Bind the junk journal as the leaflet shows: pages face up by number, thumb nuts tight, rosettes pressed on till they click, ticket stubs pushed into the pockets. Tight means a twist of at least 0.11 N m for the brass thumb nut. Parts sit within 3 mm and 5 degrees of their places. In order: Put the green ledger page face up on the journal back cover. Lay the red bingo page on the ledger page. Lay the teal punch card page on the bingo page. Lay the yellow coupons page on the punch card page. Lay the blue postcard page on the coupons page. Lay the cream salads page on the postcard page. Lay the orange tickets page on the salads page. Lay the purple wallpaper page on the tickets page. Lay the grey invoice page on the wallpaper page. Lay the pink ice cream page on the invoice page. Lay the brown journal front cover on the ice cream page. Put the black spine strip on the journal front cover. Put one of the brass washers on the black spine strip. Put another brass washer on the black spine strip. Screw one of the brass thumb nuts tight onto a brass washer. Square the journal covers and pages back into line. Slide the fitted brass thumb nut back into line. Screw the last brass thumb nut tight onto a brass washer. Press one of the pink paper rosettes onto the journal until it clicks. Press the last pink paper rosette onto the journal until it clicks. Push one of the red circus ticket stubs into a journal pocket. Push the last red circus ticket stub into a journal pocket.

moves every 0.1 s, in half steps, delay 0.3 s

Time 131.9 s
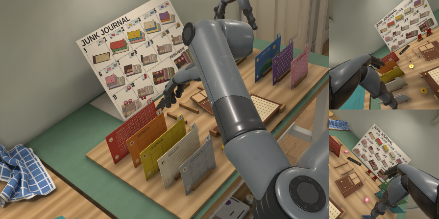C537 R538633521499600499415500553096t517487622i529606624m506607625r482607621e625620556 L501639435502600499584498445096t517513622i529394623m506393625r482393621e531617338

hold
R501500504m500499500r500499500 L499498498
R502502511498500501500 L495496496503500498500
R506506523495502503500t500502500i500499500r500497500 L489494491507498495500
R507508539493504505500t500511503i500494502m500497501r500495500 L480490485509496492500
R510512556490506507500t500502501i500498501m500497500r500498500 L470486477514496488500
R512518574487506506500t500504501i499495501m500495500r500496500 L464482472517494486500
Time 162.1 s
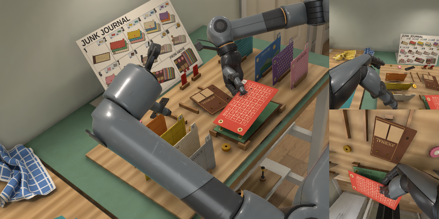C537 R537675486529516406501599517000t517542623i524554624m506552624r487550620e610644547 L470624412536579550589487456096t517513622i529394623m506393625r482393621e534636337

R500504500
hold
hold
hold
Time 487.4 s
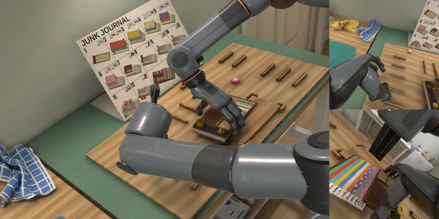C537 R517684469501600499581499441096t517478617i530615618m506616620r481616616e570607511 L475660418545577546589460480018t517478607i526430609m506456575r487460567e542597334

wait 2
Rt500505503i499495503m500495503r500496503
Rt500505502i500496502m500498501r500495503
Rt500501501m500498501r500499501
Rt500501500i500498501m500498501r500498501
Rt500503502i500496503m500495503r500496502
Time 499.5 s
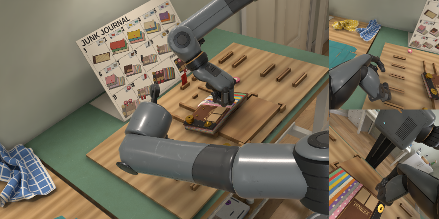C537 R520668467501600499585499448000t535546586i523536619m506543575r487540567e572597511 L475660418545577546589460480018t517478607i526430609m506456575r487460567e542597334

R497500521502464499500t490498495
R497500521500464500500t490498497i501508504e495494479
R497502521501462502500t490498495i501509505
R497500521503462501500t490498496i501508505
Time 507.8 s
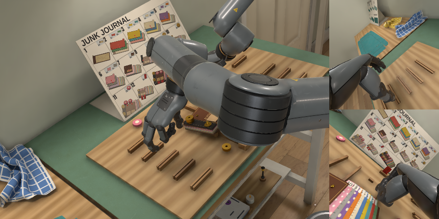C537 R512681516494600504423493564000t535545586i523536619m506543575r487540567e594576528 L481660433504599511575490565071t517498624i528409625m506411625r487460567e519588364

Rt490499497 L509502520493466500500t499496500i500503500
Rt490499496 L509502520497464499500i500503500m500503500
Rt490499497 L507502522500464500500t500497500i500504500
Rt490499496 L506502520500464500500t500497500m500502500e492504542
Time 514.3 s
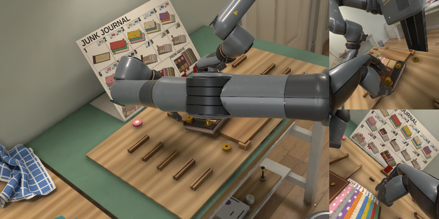C537 R512684516494600504423493564000t535545586i523536619m506543575r487540567e592578528 L494677475518598489407513465043t517483623i526423625m506424625r487460567e508612404

R502514499t490499496 L504510499
R502510499t490499497 L502506499
R500504500t490499496 L502504499
Rt490499497
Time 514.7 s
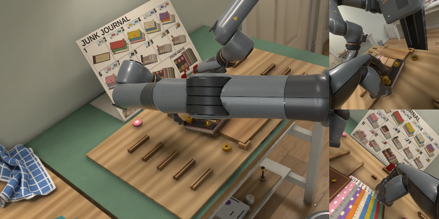C537 R512688516494600504423493564000t535545586i523536619m506543575r487540567e590580528 L495680474518598489407513465042t517483623i526424625m506424625r487460567e508613404

R500500500t490499496
Rt490499497
Rt490499496
Rt490499497 Lt500498500i500502500m500503500
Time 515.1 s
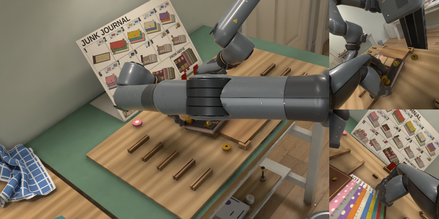C537 R512689516494600504423493564000t535545586i523536619m506543575r487540567e590581528 L495681474518598489407513465042t517483623i526424625m506424625r487460567e508614404

Rt490499496 Lt500495500i500505500m500505500
Rt490499497 Lm500505500
Rt490499496 Lt500496500i500504500m500505500
Rt490499497 Lt500496500i500504500m500505500
Rt490499496 Li500504500m500505500
Rt490499497 Lt500496500i500504500m500505500
Rt490499496 Lt500496500i500504500m500505500
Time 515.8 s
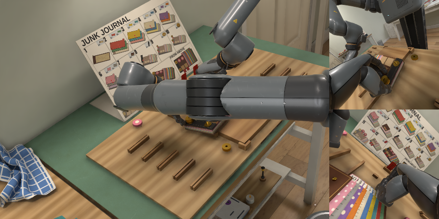C537 R512689516494600504423493564000t535545586i523536619m506543575r487540567e590581528 L495681474518598489407513465032t517478623i526429624m506431625r487460567e508614404

Rt490499497 Lt500496500i500504500m500505500
Rt490499496 Lt500496500i500505500m500505500
Rt490499497 L500500500t500501500i500505500m500500499
Rt490499496 Li500505500m500500499
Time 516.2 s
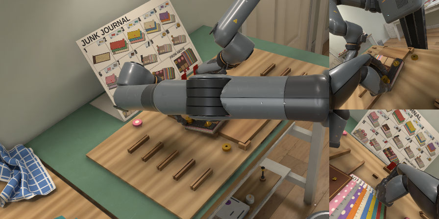C537 R512689516494600504423493564000t535545586i523536619m506543575r487540567e590581528 L495681474518598489407513465022t517474624i525434625m506436625r487460567e508614404

Rt490499497 Lt500493498i500502499m500505498r500500499
Rt490499496 Lt502480494i499507497m500511496r500500497
Rt490499497 Lt503472491i499510496m500514495
Rt490499496 Lt503474492r500500497
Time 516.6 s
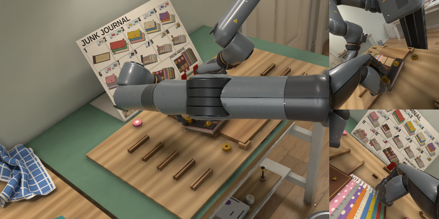C537 R512689516494600504423493564000t535545586i523536619m506543575r487540567e590581528 L495681474518598489407513465020t517474624i525438625m506438624r487460567e508614404

Rt490499497 Lt503474491i499511496m500513494r500500497
Rt490499496 Lt504471489i499513495m500515493r500500497
Rt490499497 L503498501t504468487i499515494m500517492r500500497
Rt490499496 L503498501499500503500t505467486r500500497
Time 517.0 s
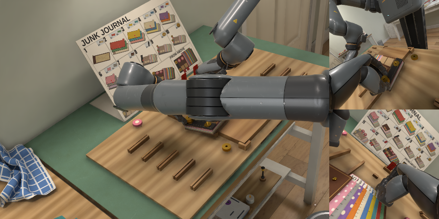C537 R512689516494600504423493564000t535545586i523536619m506543575r487540567e590581528 L495681474518598489407513465016t516471623i525439624m506439625r487460563e508614404

Rt490499497 L503496501
R502498499t490499496 L504496502501500504500r500499497
Rt490499497 L504496502501500504500
Rt490499496 L502494503501500504500
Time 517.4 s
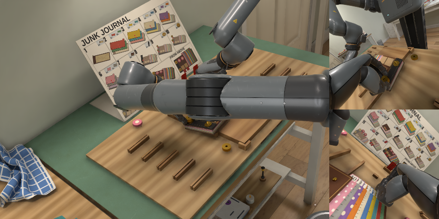C537 R512689516494600504423493564000t535545586i523536619m506543575r487540567e590581528 L495681474517598489407512465015t516471623i525439624m506439625r487460559e508613404

R502500499t490499497 L502496503499500503500i499515494r500499499
Rt490499496 L505496504499500503500
R502500499t488501495 L505496504499500503500t504470487i498519494m500520491r500499499
R503498498i500504502 L505496504499500503500t500499501i500502500m500505499r500502510
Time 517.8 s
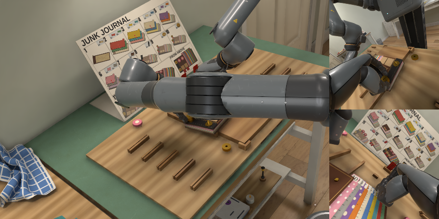C537 R512689516494600504423493564000t537543585i523541621m506543575r487540567e590581528 L496680475513599489407509466014t516467622i525436624m506437625r487458557e508611403

Rt488502495 L506498505499498503500t500495501i499505500m500508499
Ri500505502 L506498505499498503500i499507499m500509498
Ri501508503 L507498503499500503500t500492499i499509499m500511497
R502498499t497502498i500502501 L505498504t502484495i499506498m500507496r500499499
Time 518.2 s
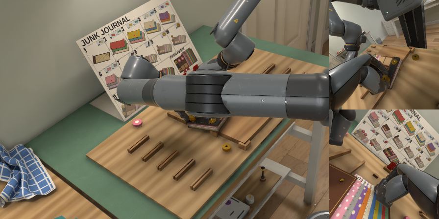C537 R513689516494600504423493564000t536541585i523542622m506543575r487540567e590580528 L496679476512599490406507465020t517470624i525433626m506435627r487460564e508610403

Rt499502499 L506498505501500502500t504471489i499511496m500512494r500500497
R502500499t499501499 L508498504501500502500t506460481i499517493m500517490
L507498503499500503500t505463483i499519493m500519490r500500497
L504498502499500503500m500519490r500500497
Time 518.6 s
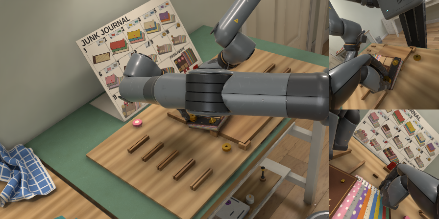C537 R513689515494600504423493564000t525543581i524548624m506543575r487540567e590580528 L497679477510599490406505465015t516469624i525436625m506439626r487460565e508609402

R502498499 L504500502t504472486r500500497
L504500502501500502500m500518490r500500497
hold
Lt505471485r500499497
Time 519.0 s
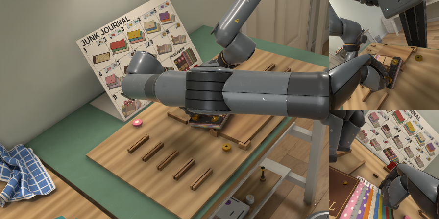C537 R513689515494600504423493564000t524544581i524548624m506543575r487540567e590580528 L498679477508599489406504465004t517461622i525441624m506441626r487460562e508608402

hold
hold
L500498500t504475488i499512495m500515491r500499499
L500496500t504477490i499511496m500514492r500499499
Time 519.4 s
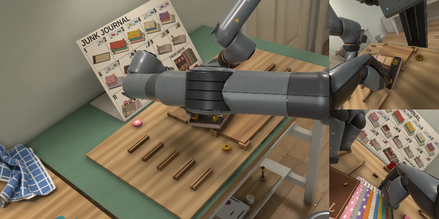C537 R513688515494600504423493564000t524544580i524548624m506543575r487540567e590580528 L499679478507599490406503465003t516461622i525441624m506442626r487459558e508608402

L498492501t503482493i499509497m500511494r500500501
L498490501t502495498i500503499m500504497r500501505
L498490504499498498500t501504501i500500501m500499499r500501508
L495490511498496494500t500505501i500499500r500501508
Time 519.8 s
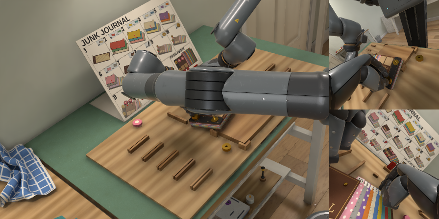C537 R513688515494600504423493564000t524544580i524548624m506543575r487540567e590580528 L499678478507599490406503465003t516461622i525441624m506442625r487458558e508608402

L490494517497494492500t500506502
R499500498 L486500522496490491500t500502501i500501500
R499500496 L484502523495488489500i500501500
R499498496 L484502523495488489500t500498500m500501500
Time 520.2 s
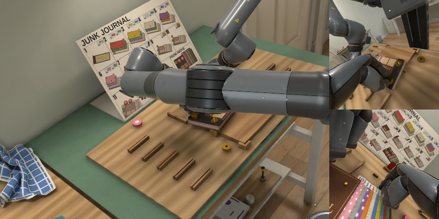C537 R513688515494600504423493564000t524544580i524548624m506543575r487540567e590580528 L497676480512599488408506462009t517466624i525440624m506441624r487460567e508609405

R501498494 L484504523495488489500i500501500
R500498493 L486506522496490491500t500498500i500501500m500502500
R500498493 L488512518496490491500t500495499r500500499
R500498493 L492516513496490491500t500497500i500502500m500502500r500500499
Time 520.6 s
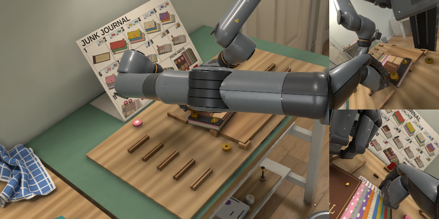C537 R513688514494600504423493564000t524544580i524548624m506543575r487540567e590580527 L494676485520597486412512454007t517465624i525442624m506441624r487460567e510615413

R503498493 L496524508497492492500t500495500i500504500m500505500r500499500
R504500495 L498526504497492495500t500496500i500504500r500500501
R505500497 L501526502497494495500i500505500m500505500
R505500497 L500524500498496497500t500496498i500502499m500501499r500501500
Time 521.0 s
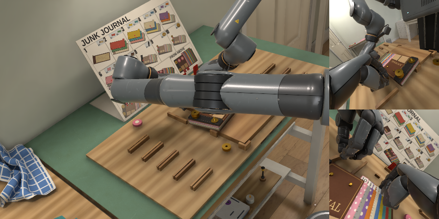C537 R513688513494600504423493564000t524544580i524548624m506543575r487540567e590580527 L492680488528595485416517448000t517461624i524444625m506444625r487460566e512623419

R505500497 L502520499499496498500t501489496i500506498m500504498r500500498
R504500495 L501516497499498498500t502481493i499509496m500507496r500500497
R505500494 L502514496t503479492i499511496m500509496r500500497
Ri500498499 L503510498t503479492r500500497
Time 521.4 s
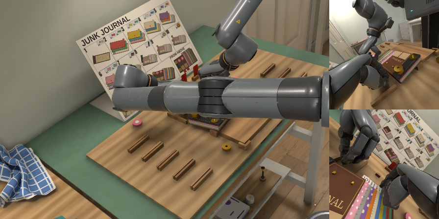C537 R514688512494600504423493564000t524544581i524549625m506543575r487540567e590579527 L492685488531594485419518444000t517460624i524445625m506447624r487460566e514628421

R505498497i500497499 L503504501t500489495r500500497
R505498497 L503502501i498519493r500500497
R504498495i500499500 Lr500500497
R504500495i500497499 Lr500500497
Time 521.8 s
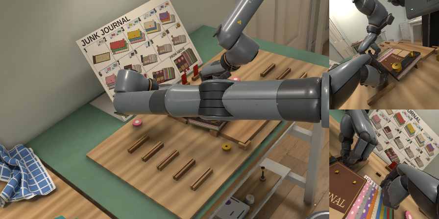C537 R515688511494600504423493564000t524544580i524548624m506543575r487540567e590579526 L493688487532593484419518444000t521445619i525434628m506455621r487460562e514629421

R504500495i500497499
R504500495 Lr500499498
R505500494 Lt498494497r500499498
hold
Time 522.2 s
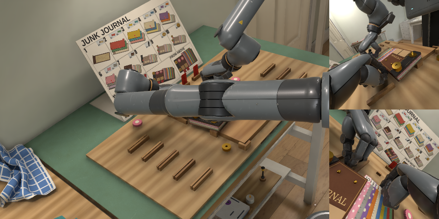C537 R516688511494600504423493564000t524544581i524550625m506543575r487540567e590579526 L493688487532593484419518444000t522445619i525433628m506455621r487460559e514629421

R505500497 Lr500499499
R503500498 Lr500498499
Ri500496499 Li498523493
Ri500495498
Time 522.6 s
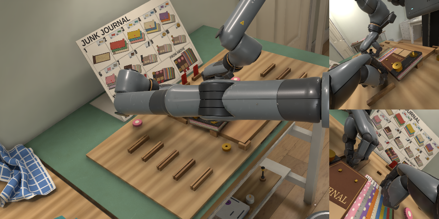C537 R516688510494600504423493564000t524544581i524550625m506543575r487540567e590579526 L493688487532593484419518444000t521446619i525434627m506456621r487459557e514629421

hold
Ri500498499 Lt498495498
L500500500
hold
